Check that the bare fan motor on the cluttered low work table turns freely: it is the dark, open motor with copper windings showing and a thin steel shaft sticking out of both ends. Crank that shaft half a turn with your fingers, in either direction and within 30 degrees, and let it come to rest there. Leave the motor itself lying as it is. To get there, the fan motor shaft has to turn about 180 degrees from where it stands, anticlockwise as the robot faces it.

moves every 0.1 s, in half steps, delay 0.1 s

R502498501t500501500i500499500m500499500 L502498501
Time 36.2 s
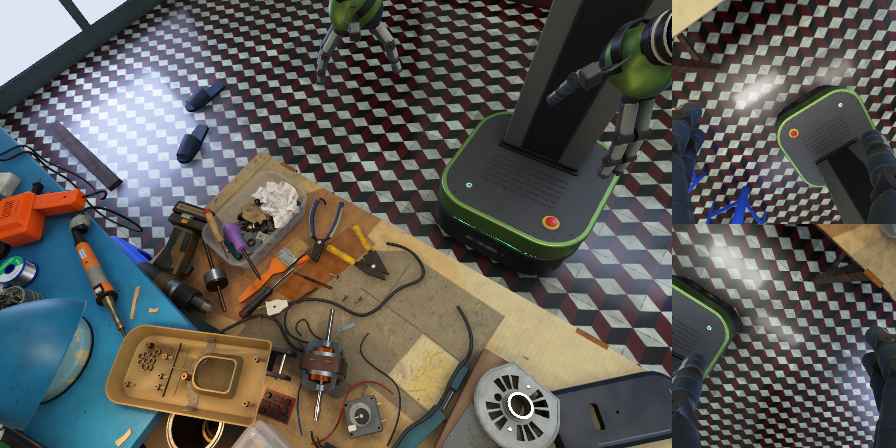C559 R488617402494600493400494496126t500425646i512574647m488574647e544532446 L571615348485599500475496597126t500575645i512426647m488426647e645534386

R501498494499494502500t500509500i500491500m500491500
R502498485500486504500t500512500i500488500m500488500
R502498473499474509500t500511500i500489500m500489500
R502496462500462512500t500510499i500490499m500490499
R502496454499454513500t500511500i500489500m500489500
R499494451498450515500t500511500i500489500m500489500
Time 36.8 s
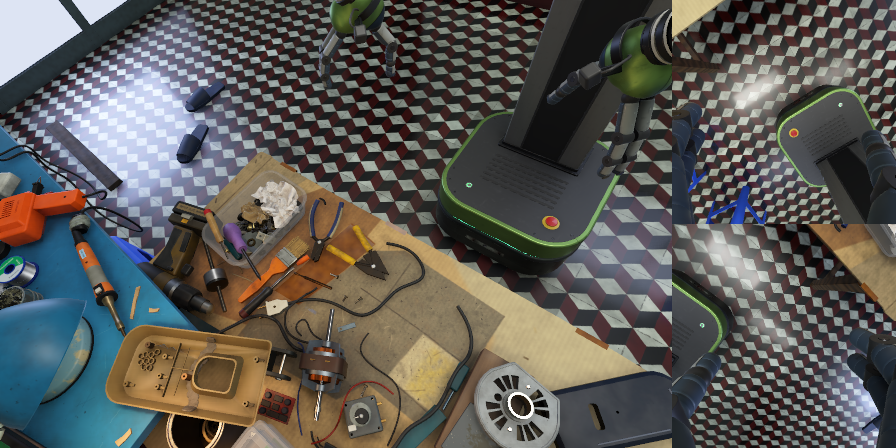C559 R488617397491599492402489481100t500441646i512558647m488558647e543531444 L571615348485599500475496597126t500575645i512426647m488426647e645534386

R500494449498450515500t500512500i500488500m500488500 L502500501
R500494449500450516500t500511500i500489500m500489500
R502496450500450516500t500511500i500489500m500489500
R500496449500450516500t500511500i500488500m500488500
R500496449498450515500t500512500i500488500m500488500
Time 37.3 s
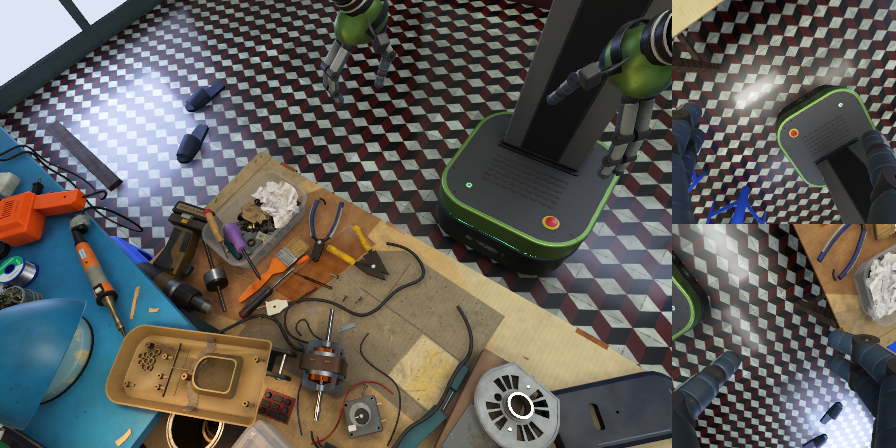C559 R487616387484598487416480450066t500458646i512541647m488541647e543531440 L571615348485599500475496597126t500575645i512426647m488426647e645534386

R500494449498450515500t500512500i500488500m500488500
R500496449500450516500t500502500i500499500m500499500
R502496450500450516500t500509498i500493499m500493499
R500496449500448516500t500505500i500495500m500495500
R500494449498450515500t500510498i500492499m500492499
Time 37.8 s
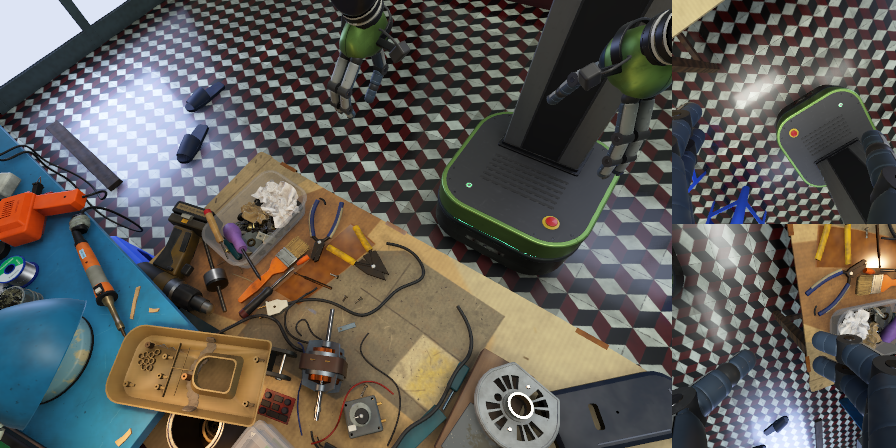C559 R487615377480596480440472425042t500471645i512530647m488530647e543530436 L571615348485599500475496597126t500575645i512426647m488426647e645534386

R500494449498450515500t500518494i500486496m500486496
R500494449498450515500t500499500i500499500m500499500
R499496451500450516500t500494502i500503501m500503501
R499494451500448516500
R499496451500450516500
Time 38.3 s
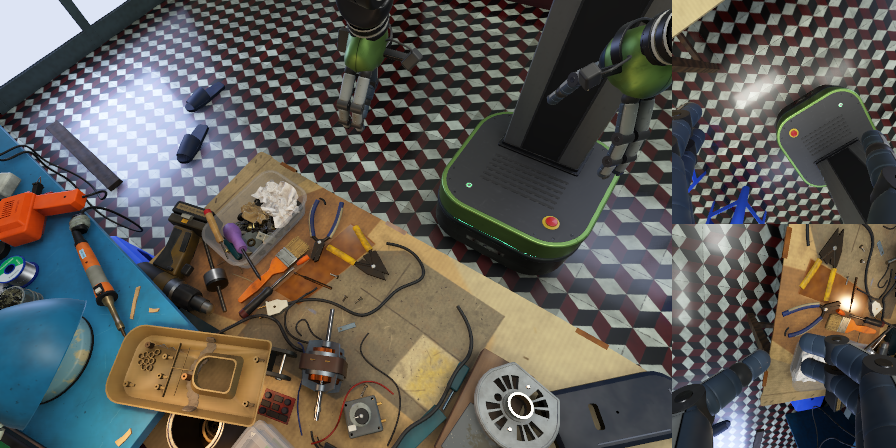C559 R487615366478593472472466410031t500475645i512524646m488524646e543529431 L571615348485599500475496597126t500575645i512426647m488426647e645534386

R500496449500450516500
R500496449498450515500
R500494449498450515500
R498494450498450515500
R498494450500450516500
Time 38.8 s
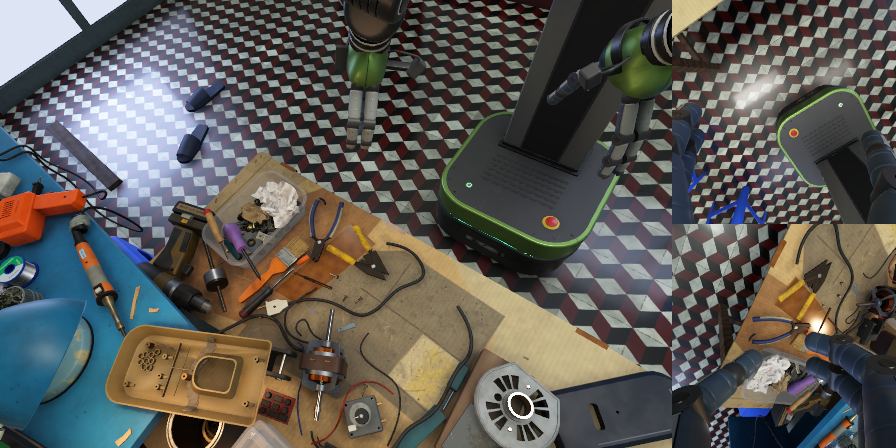C559 R487614356480591464507465407035t500473645i512525647m488525647e543528428 L571615348485599500475496597126t500575645i512426647m488426647e645534386

R499496451500450516500
R499496451500450516500
R499494451498448515500
R498494450498448515500
R498494450498450515500
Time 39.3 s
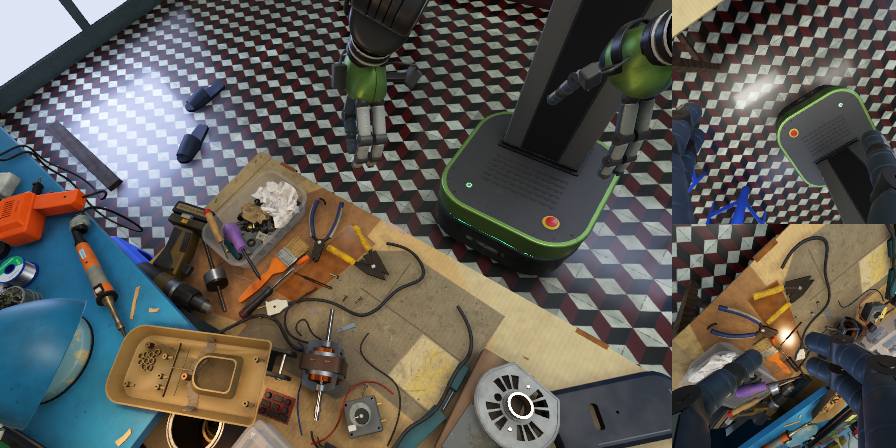C559 R486613346484589457542467415035t500473645i512525647m488525647e543526424 L571615348485599500475496597126t500575645i512426647m488426647e645534386

R499496451500450516500
R498494450498450515500
R498494450498450515500
R498494450498450515500
R498494450498450515500
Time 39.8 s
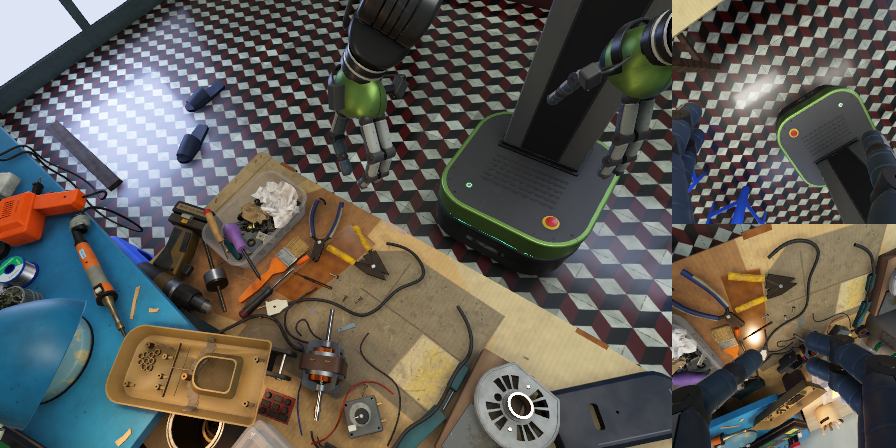C559 R486613335491588452571472435035t500473645i512525647m488525647e541524420 L571615348485599500475496597126t500575645i512426647m488426647e645534386

R499496455498454515500
R500496465499464513500
R500496477499474509500
hold
hold
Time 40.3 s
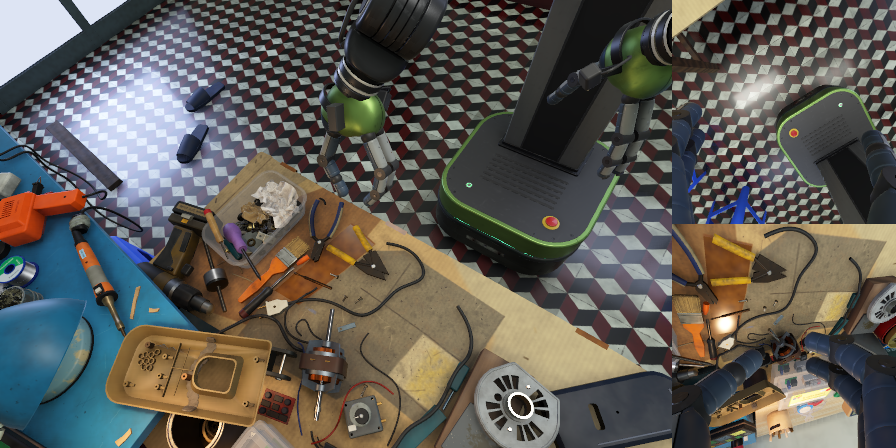C559 R485612327497587450588478457035t500473645i512525647m488525647e540522416 L571615348485599500475496597126t500575645i512426647m488426647e645534386

hold
hold
hold
R502498501
hold
R502496501
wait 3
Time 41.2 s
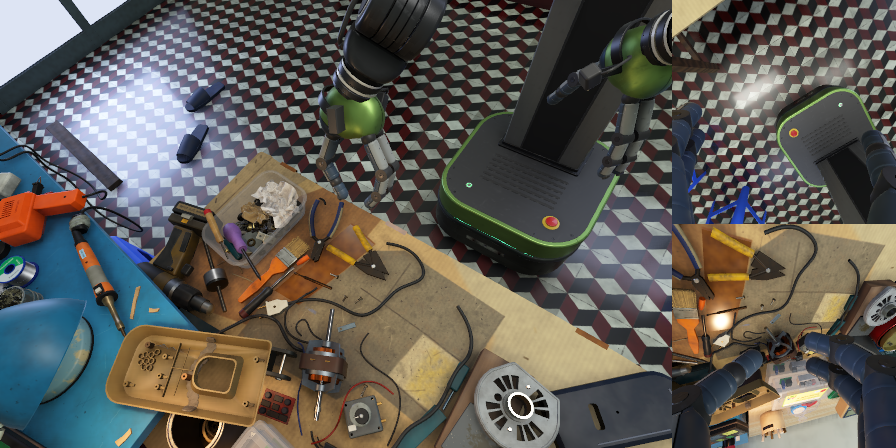C559 R486612327497587450588479458035t500473645i512525647m488525647e540522416 L571615348485599500475496597126t500575645i512426647m488426647e645534386

hold
L502500501
L502502501
Re501508503 L502506501e498506499
L502510501e498512499
L502512501e498516499
R501496503e504524509 L501514503e498518499
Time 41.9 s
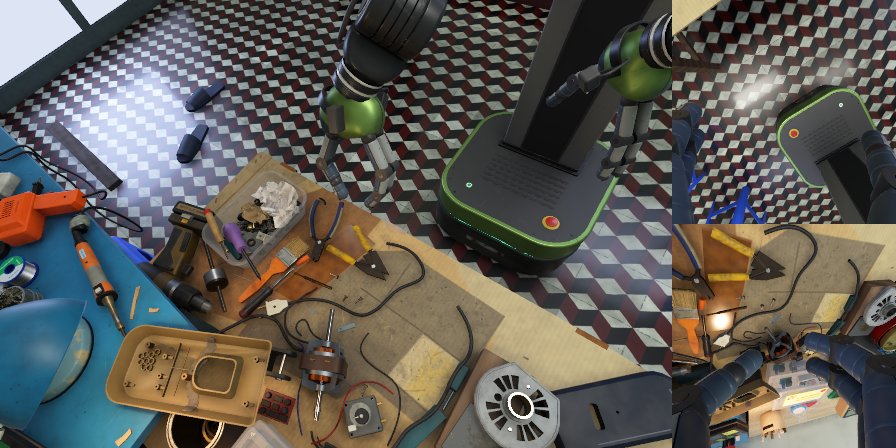C559 R485612327497587450588479458035t500473645i512525647m488525647e540524417 L571616348485599500475496597126t500575645i512426647m488426647e645535386

Re505526510 L499518502e498520499
Re505530510 L501522503e497524498
Re505532510 L502526501e497526498
Re505536510 L502528501e498530499
Re505538510 L502532501e498532499
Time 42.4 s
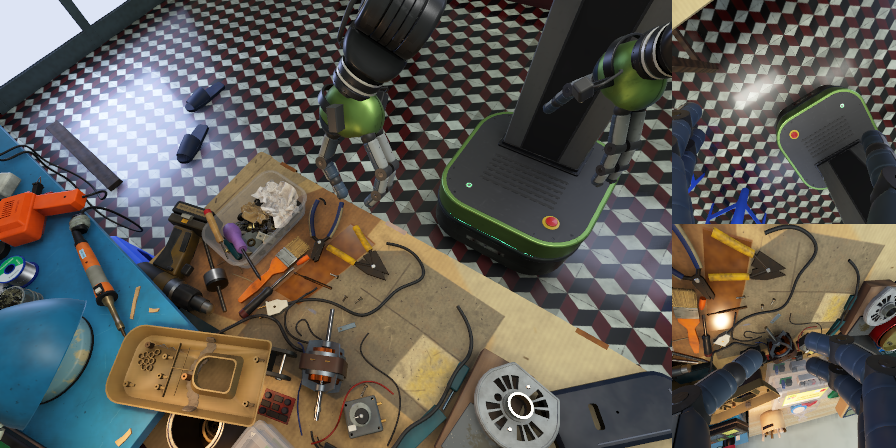C559 R485612327497587450588479458035t500473645i512525647m488525647e541530419 L571621348485599501475496597126t500575645i512426647m488426647e645540386

R502498501e505542510 L500534500e498536499
Re505544510 L502538501e498538499
Re505546510 L500540500e498542499
Re505550510 L502542501e498544499
Re504552509 L501544503e498546499
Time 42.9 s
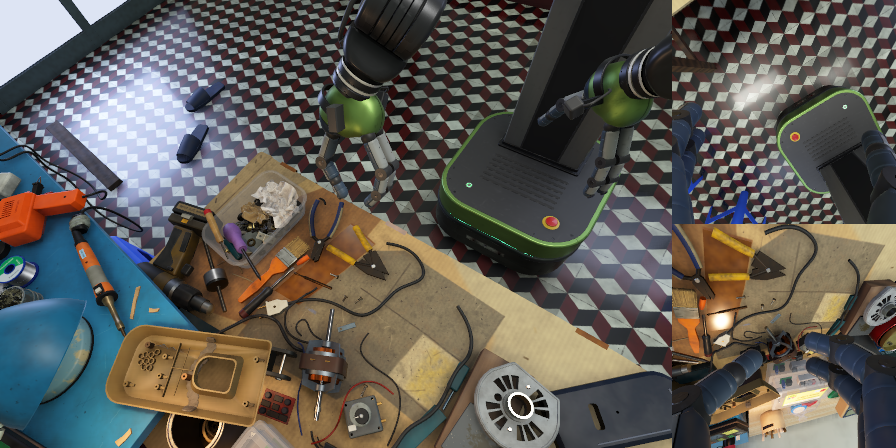C559 R485612327497587450588479458035t500473645i512525647m488525647e543539421 L571628348485599500475496597126t500575645i512426647m488426647e645548386

Re505554508 L501548503e498548499
Re503554507 L501550503e498550499
Re503556507 L502552501e498554499
Re502558504 L500554500e498556499
R502498501e502560504 L500556500e498558499
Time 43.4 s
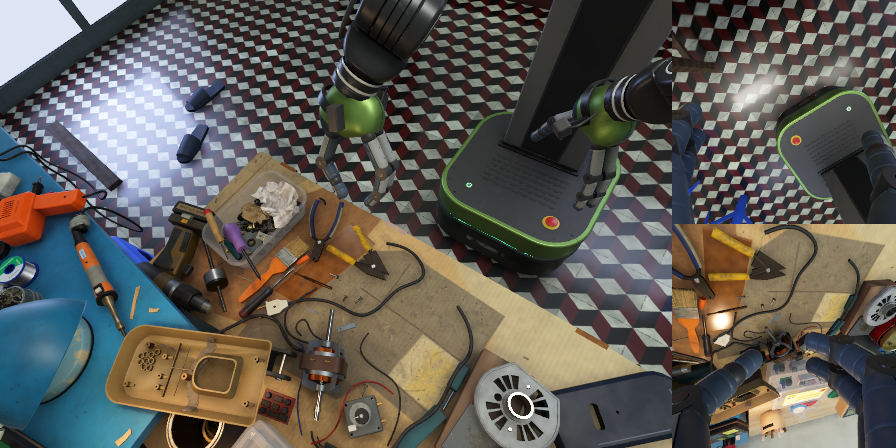C559 R485612327497587450588479458035t500473645i512525647m488525647e544550423 L571639348485599500475496597126t500575645i512426647m488426647e645558386

Re501560503 L500558500e498558499
Re500558500 L502558501e498558499
Re500558500 L502560501e498558499
Re499558497 L502560501e498558499
Re498558496 L501562503e497558498
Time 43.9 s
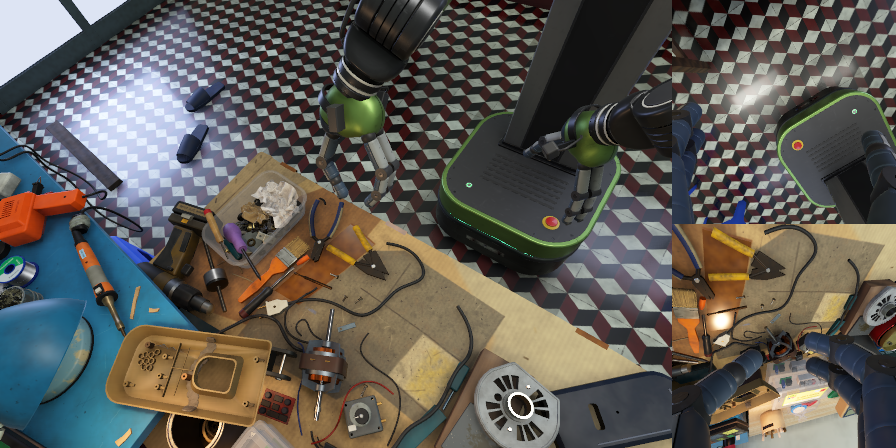C559 R486612327497587450588479458035t500473645i512525647m488525647e544561424 L571650348485599500475496597126t500575645i512426647m488426647e645569386

Re498556496 L499564502e497558498
Re497554493 L501564503e497558498
Re495554492 L502564501e497558498
Re495554492 L502560501e497558498
Re495554490 L502560501e497558498
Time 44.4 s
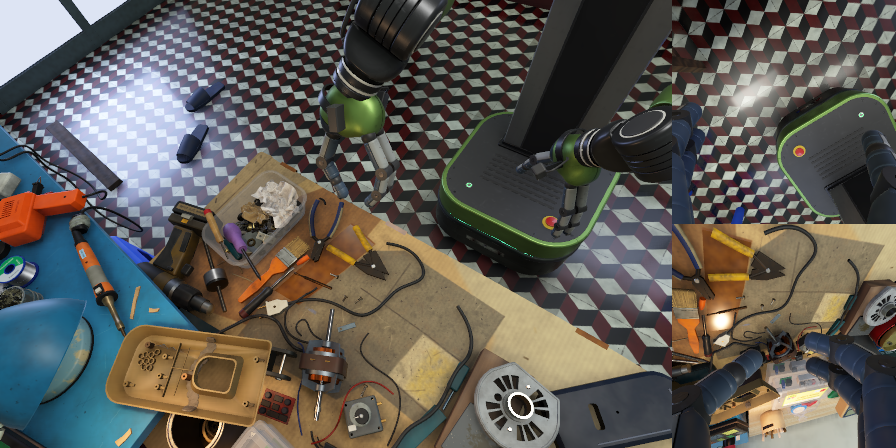C559 R486612327497587450588479458035t500473645i512525647m488525647e543572423 L571663348485599501475496597126t500575645i512426647m488426647e645581385

Re495552490 L500556500e498558499
Re493552489 L500556500e498558499
Re494552487 L500556500e498558499
Re492552486 L502558501e498558499
Re492550486 L502558501e498558499
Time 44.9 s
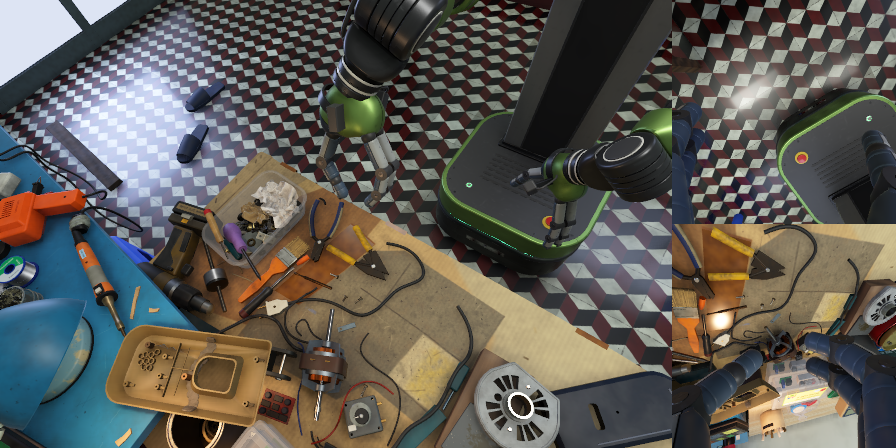C559 R485612327497587450588479458035t500473645i512525647m488525647e542583421 L571674348485599500475496597126t500575645i512426647m488426647e645592385

Re490548485 L502556501e498558499
Re491548483 L501556503e498558499
Re491548483 L501556503e498558499
Re490548482 L501558503e498558499
Re490546482 L500558500e498558499
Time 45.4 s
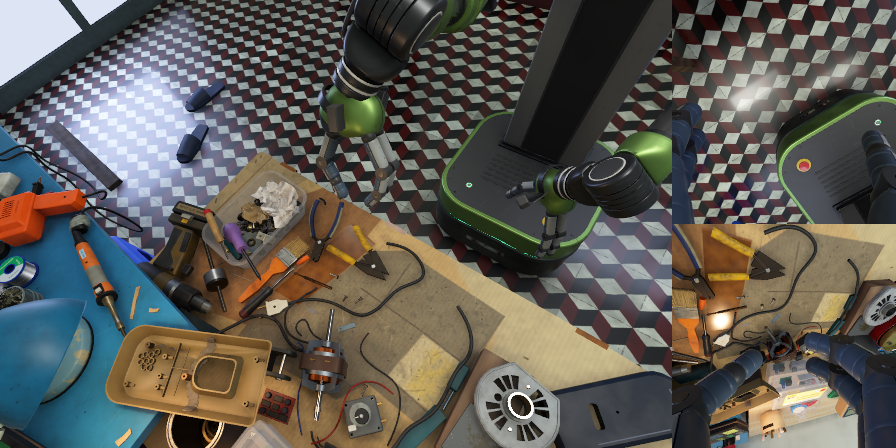C559 R485612327497587450588479458035t500473645i512525647m488525647e541592418 L571686348485599501475496597126t500575645i512426647m488426647e645603385

Re489546479 L500556500e498558499
Re489546479 L500554500e498558499
Re489544479 L502552501e500558500
Re489542479 L502552501e500558500
Re487542478 L502550501e500556500
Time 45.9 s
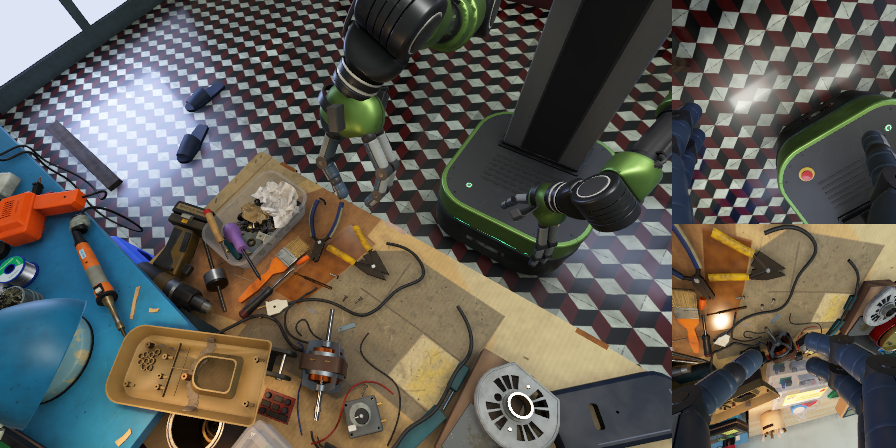C559 R485612327497587450588479458035t500473645i512525647m488525647e539601414 L571697348485599500475496597126t500575645i512426647m488426647e645615385

Re487542478 L500548500e500556500
Re489538479 L500544500e500554500
R502500501e490534482 L500542500e500548500
Re491528483 L502538501e500542500
Re490524485 L501536503e500538500
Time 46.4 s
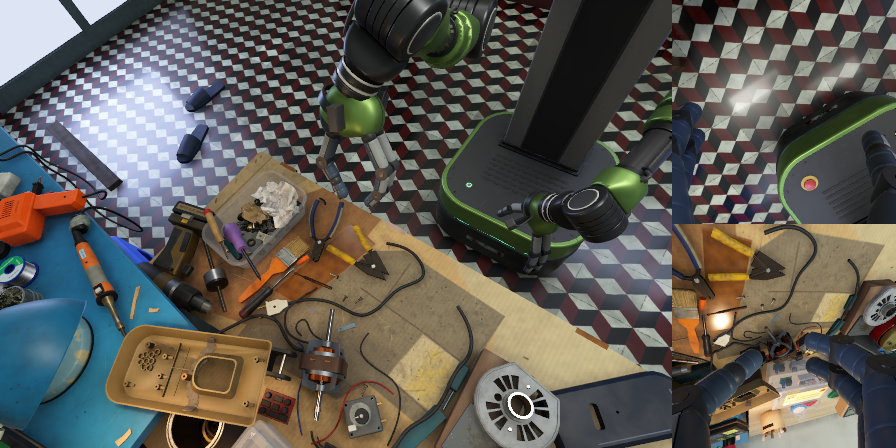C559 R485612327497587450588479458035t500473645i512525647m488525647e536608410 L571706348485599500475496597126t500575645i512426647m488426647e645625386

Re492522486 L501534503e498534499
Re492520486 L499530502e498530499
Re493518489 L500528500e498528499
Re495516490 L500524500e498524499
R501500503 L502522501e498522499
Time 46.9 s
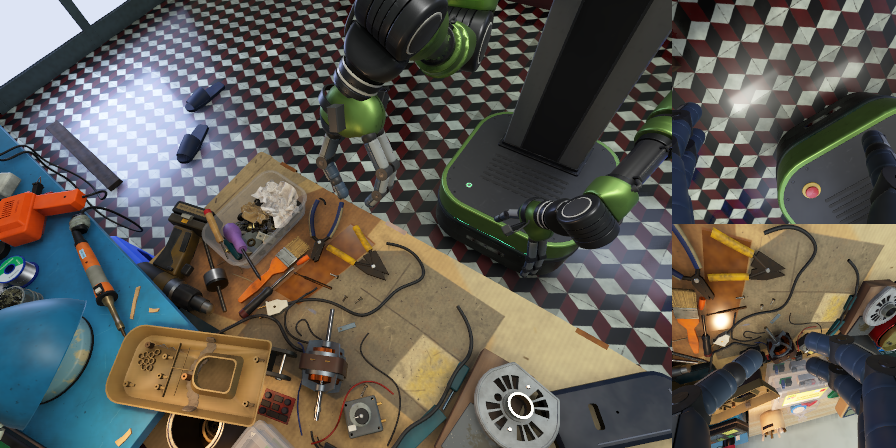C559 R486612327497587450588479458035t500473645i512525647m488525647e535612407 L571712348485599500475496597126t500575645i512426647m488426647e645631386

L502518501e498518499
L502514501e498514499
L500510500e498512499
L500508500
hold
